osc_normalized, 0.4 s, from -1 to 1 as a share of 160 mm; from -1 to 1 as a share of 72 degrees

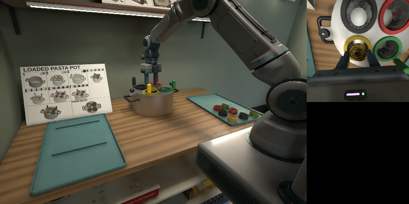R 640 155 1054, 0 0 -100, 25 -97 0, 49. Base. Camera -141 531 1308, 83 -42 -38, -44 -90 2

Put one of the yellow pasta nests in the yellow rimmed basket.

[-0.004, 0.009, -0.048, 0.000, 0.000, 0.000, 0.28, 0.000, 0.000, 0.000]
